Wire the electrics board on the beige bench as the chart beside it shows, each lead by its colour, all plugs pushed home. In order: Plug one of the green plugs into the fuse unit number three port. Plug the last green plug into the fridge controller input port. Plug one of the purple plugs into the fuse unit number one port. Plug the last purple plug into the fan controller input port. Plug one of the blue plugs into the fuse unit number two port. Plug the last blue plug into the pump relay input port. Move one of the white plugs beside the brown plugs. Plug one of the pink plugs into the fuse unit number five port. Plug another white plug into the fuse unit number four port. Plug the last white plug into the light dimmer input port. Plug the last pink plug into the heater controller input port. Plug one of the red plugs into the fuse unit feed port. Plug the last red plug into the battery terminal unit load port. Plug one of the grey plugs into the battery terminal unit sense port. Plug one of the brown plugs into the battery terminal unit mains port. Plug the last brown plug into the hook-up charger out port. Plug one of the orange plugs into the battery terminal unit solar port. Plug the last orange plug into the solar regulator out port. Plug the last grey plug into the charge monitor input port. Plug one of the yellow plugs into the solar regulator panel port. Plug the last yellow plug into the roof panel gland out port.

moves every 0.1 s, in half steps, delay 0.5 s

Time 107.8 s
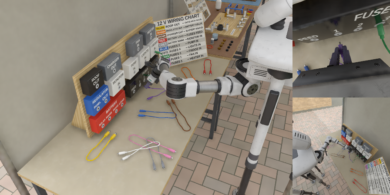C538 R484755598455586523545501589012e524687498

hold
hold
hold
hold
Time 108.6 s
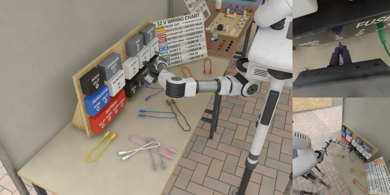C538 R483755599454586523545500589012e524687498

R495500504
R495500504
R497500502
R497498502
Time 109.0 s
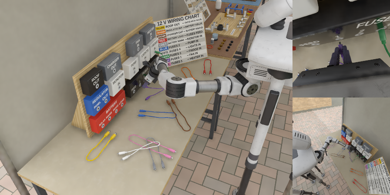C538 R482755599454586523545500589012e524687498

hold
R497500502
hold
R497500500
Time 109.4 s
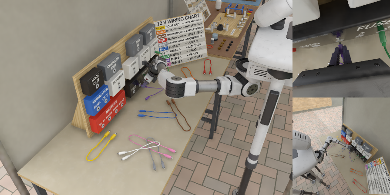C538 R481755599454586523545500589012e524687499

hold
R497500500
R494500499
hold
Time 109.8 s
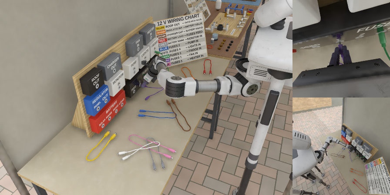C538 R481755600454586523545500589012e524687499

R500500500500500500500
hold
hold
hold
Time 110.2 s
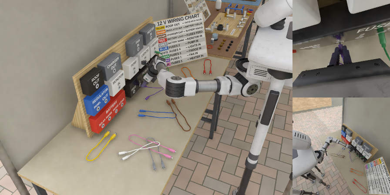C538 R481755600455586523546500589012e524687499

hold
hold
R499500498
hold
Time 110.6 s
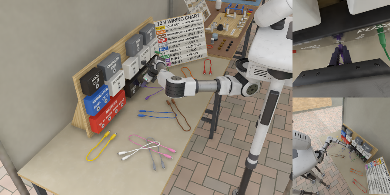C538 R481755600455586523546500589012e524687499

R494500499
R493500500
hold
R494500502501498502500
hold
R494500499
R494502499
R493500500
hold
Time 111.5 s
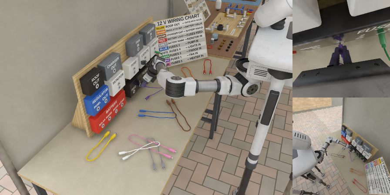C538 R480755600455586523546500589012e524687499

hold
R493500500
hold
R494500502
hold
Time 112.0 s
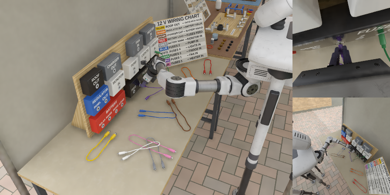C538 R480755600455586523546500589012e524687499

R494500502502500499500
R492500503
R492500503500500500500
R491500504500500500500
R490500503500500500500
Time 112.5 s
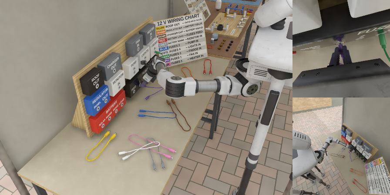C538 R480755600455586523545500589012e524687500

R490502503500500500500
R490502503500498500500
R490502503499498498500
R491502504
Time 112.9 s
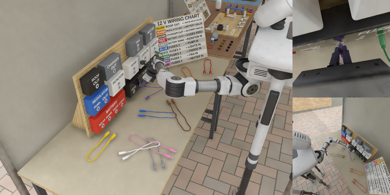C538 R480755600457587523546499589012e524687500

hold
R490502503500500500500
R490504503499500498500
hold
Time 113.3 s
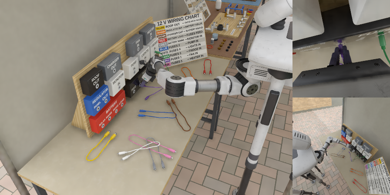C538 R479754601458588522545499589012e524687501

R489502506
R489502506500500500500
R488502504500500500500
R486502505500500500500
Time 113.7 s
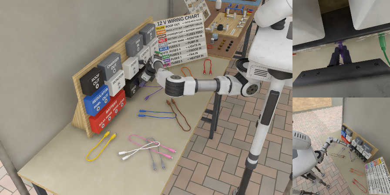C538 R479754601460589521545499589012e524687502

R486504505500498500500
R488502504500498500500
R488502504500498500500
R488502504499500498500
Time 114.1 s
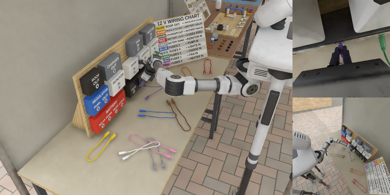C538 R479754601461590520545499589012e523687503

hold
R488502504500500500500
R488504504500498500500
R498502501500500500500
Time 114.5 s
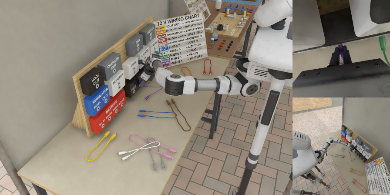C538 R479755601463591519545499589012e523687503

hold
hold
hold
hold
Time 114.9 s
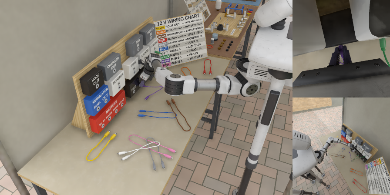C538 R479755601465592518545500589012e523687504

hold
R500502500
R502502499
R503502498
R503502498500500500500
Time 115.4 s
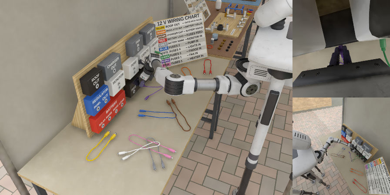C538 R479755601465592518545500589012e523687504

hold
hold
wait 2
R502502499
hold
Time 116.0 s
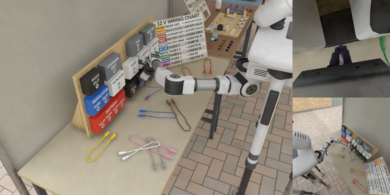C538 R479755601464591519545499589012e523687504

hold
hold
hold
hold
hold
R502502499499500498516
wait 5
R504494499
R514480495
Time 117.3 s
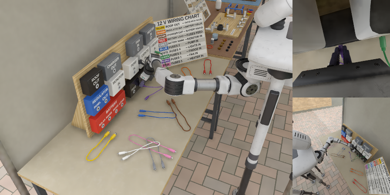C538 R479755601464592519545500589012e523687504

R523468488500496500500
R526464481500486500500
R523468478500476500500
R517480480500470500500
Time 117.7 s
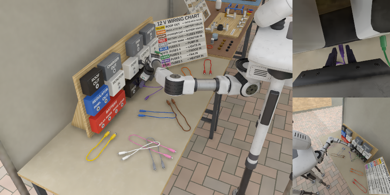C538 R479755601465592518545500589028e523687504

R513490480499466498500
R511494482499466498500
R510492483498466501500
R510492483498466501500
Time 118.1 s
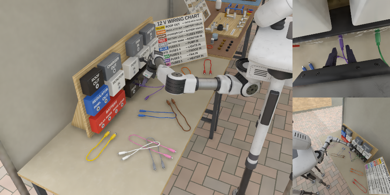C538 R484748598463592516539499592028e524683501

R510492483499466498500
R511494482499466498500
R513494480499466498500
R513492480500466500500
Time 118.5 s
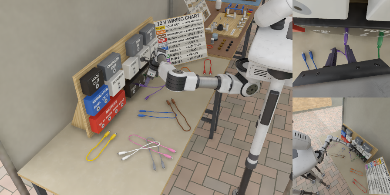C538 R486746593461592506515500599028e525679501

R508494481500466500500
R503504488499466498500
R498514491499466498500
R495520494500466500500
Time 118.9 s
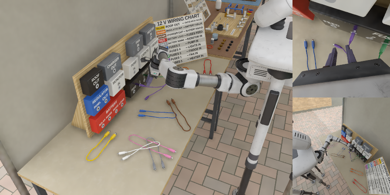C538 R489744589461592494486500599028e525676504

R494520495500466500500
R495520496500466500500
R495522494500464500500
R494522495500466500500e494524519
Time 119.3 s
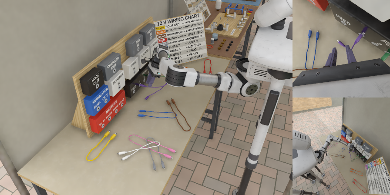C538 R490745586465592484461501592028e525676507

R492522493498466501500
R492524493498466501500
R495522494500468500500
R496516495500474500500
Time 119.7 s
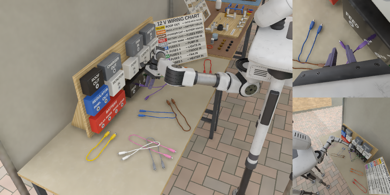C538 R489749585470592476438501579028e524679512

R498510497500484500500
R499504498501492502500
hold
R500500500500500500500
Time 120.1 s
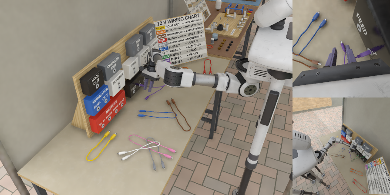C538 R487753583476592469422501563028e523683515

hold
hold
R498504501
R497510500
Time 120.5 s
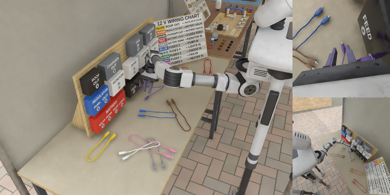C538 R487755583479592467416500554028e523685517

R497512500
R499510498
R500510500500498500500
R500510500
R497510500
R497510500
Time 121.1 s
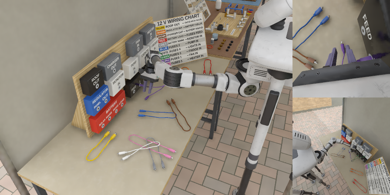C538 R487756583479592467416501554028e523685517

R499510498
R500510500
R500510500
R500512500
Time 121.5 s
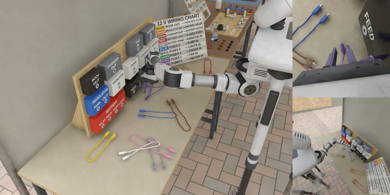C538 R487759583479592467416501553028e523686517

R497510500
R497510500
R500510500500498500500
R500510500
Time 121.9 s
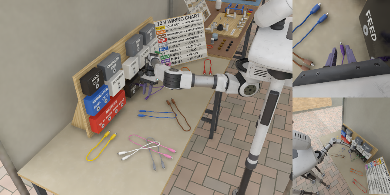C538 R486761583479592466416501553028e522687517

R500510500
R500510500
R500510500
R497510500
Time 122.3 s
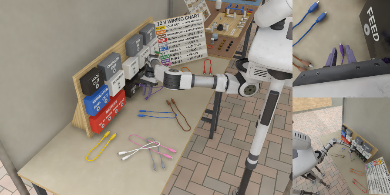C538 R486763583479592467416501554028e522689518

hold
R501504502
hold
R501504502
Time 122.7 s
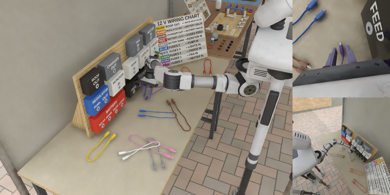C538 R486766583480592466415501553028e522690518

hold
R500502500
R502502499
hold
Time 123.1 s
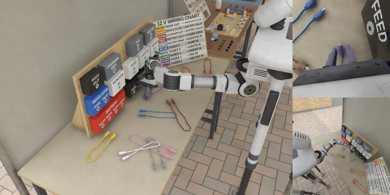C538 R486767583480592466415501553028e522691518

R500502500
R498502501
hold
R500502500
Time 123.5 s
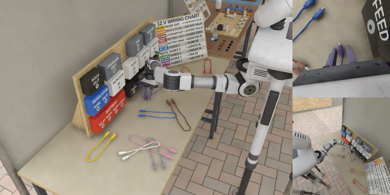C538 R486767583480592466415501553028e522691519

hold
R500504500
R500506500
R500500500
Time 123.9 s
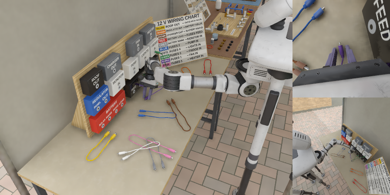C538 R486768583480592466415501553028e522691518

hold
hold
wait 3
R500500500500500500472
hold
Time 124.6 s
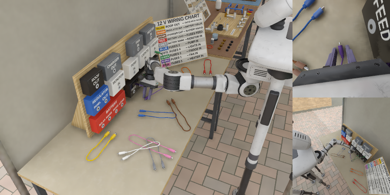C538 R486768583480592466415501553028e522691519

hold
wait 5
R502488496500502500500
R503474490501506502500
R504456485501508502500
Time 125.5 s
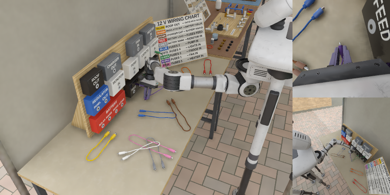C538 R486768583480592466415501553012e522691519

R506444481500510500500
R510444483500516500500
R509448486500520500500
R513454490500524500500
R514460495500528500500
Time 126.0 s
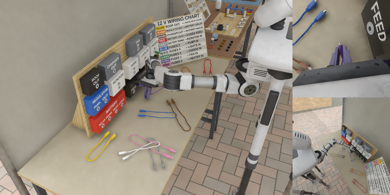C538 R486764582478592468417500555012e522689517

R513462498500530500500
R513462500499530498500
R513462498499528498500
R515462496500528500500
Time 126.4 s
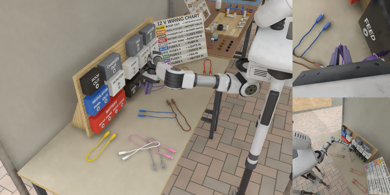C538 R488752578474592471424499565013e523681510

R513462498500528500500
R513464500500530500500
R513462500500530500500
R511460502500528500500
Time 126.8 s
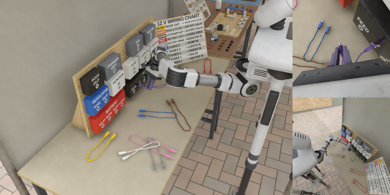C538 R491744578468592477441500581012e525675504

R507460510500528500500
R505458516500530500500
R503454520500530500500e504494495
R501452522500528500500e498508497
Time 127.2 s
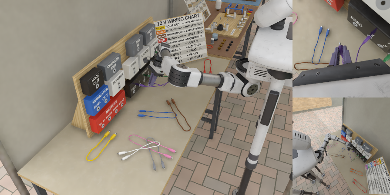C538 R494736577464592485460499592012e528670498

R500454523500528500500e494520499
R500458523500530500500
R501456522498530501500
R501454522498530501500
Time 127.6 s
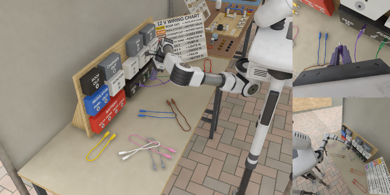C538 R496727580461592493481499598012e530667494

R501454522500528500500
R501454522500528500500
R502462516500524500500
R502474513500516500500
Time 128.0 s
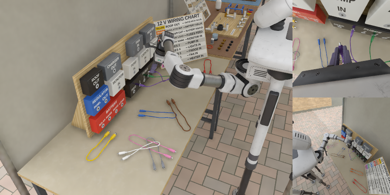C538 R496717584461592502503499600012e530669494

R500486507500508500500
hold
hold
hold
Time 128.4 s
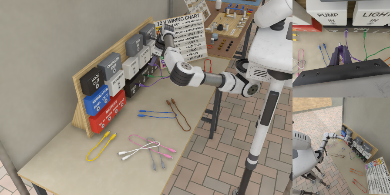C538 R496707589462592510524500597012e530666495

R500498500
R497494502500502500500
R496492505500504500500
R496490505500504500500
R496490505500504500500
R496490505500504500500
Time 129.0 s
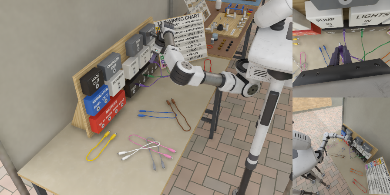C538 R496704590462592512529500596012e531665495

R496490505500504500500
R496490505500504500500
R496490505500504500500
R496488505500504500500
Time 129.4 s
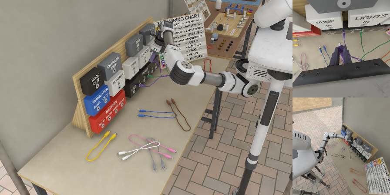C538 R496702591462592513532500595012e530665496

R496488505
R496490505500504500500
R496490505
R496490505500504500500
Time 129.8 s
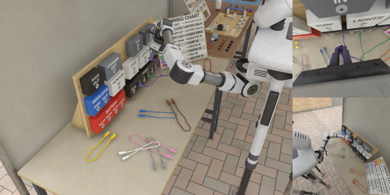C538 R495701592463592514534500594012e530665497

R496490505500504500500
R498490504500504500500
R498490504500504500500
R496490505
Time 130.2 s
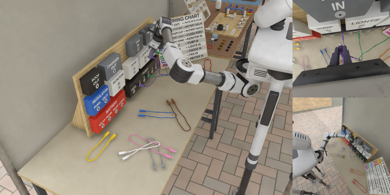C538 R494698593463592515537500593012e530664498

R495490504500504500500
R495490504
R496490505500504500500
R496490505500504500500
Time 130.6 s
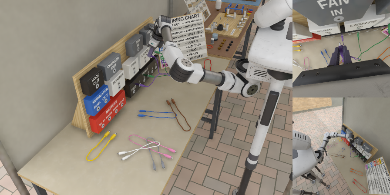C538 R493696594464592516540500592012e530663499

R496490505500504500500
R494492505
R492494506
R490496507500502500500
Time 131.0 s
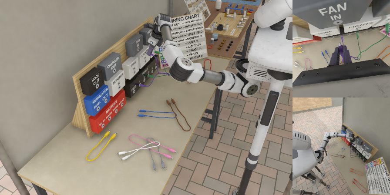C538 R492694595464592517542500591012e530663500

R489496506
R491498504
R491498504
R489496506500502500500
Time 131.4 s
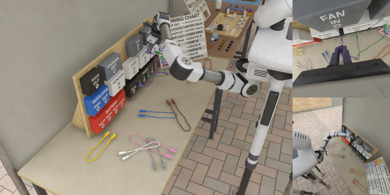C538 R492692596465592517544500590012e530662501

R489496506
R491498504
R491500504
R489500506
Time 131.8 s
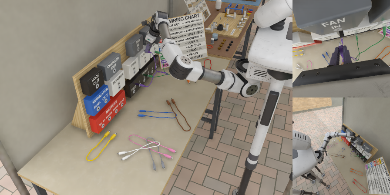C538 R490691598465592518545500589012e530662503

R489500506
R489500506
R489500506
R491498504
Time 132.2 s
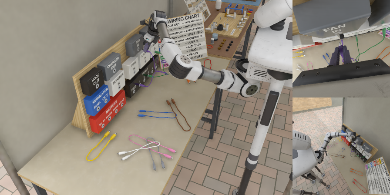C538 R487691599465592518546500589012e530663505

R494498502
R498500501
hold
hold
